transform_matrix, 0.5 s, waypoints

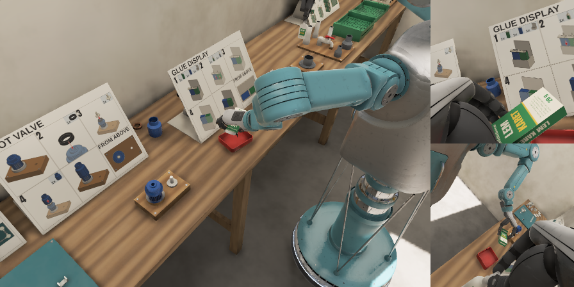R 502 -5 1149, -3 6 -100, -42 90 7, 0, tips 15 38 124, 16 55 125, 6 45 63. L 389 403 902, 35 -26 -90, -80 -58 -15, 35, tips 15 -21 124, 21 -70 125, 4 -71 125. Base. Camera -232 922 1628, 58 -41 -71, -58 -82 0
right matrix: -0.906 -0.421 -0.031 0.502 -0.423 0.904 0.063 -0.005 0.001 0.071 -0.998 1.149; gripper: 0.000; thumb: 0.015 0.038 0.124; index: 0.016 0.055 0.125; middle: 0.006 0.045 0.063
left matrix: 0.481 -0.803 0.352 0.389 -0.775 -0.577 -0.257 0.403 0.409 -0.149 -0.900 0.902; gripper: 0.035; thumb: 0.015 -0.021 0.124; index: 0.021 -0.070 0.125; middle: 0.004 -0.071 0.125
base: 0.000 0.000 0.000

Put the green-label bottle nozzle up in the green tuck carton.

right thumb: 0.015 0.045 0.121; index: 0.017 0.048 0.123
left matrix: -0.105 -0.926 0.363 0.428 -0.895 -0.072 -0.441 0.316 0.434 -0.371 -0.821 0.932; gripper: 0.020; thumb: 0.017 -0.034 0.122; index: 0.021 -0.061 0.123; middle: 0.004 -0.068 0.124
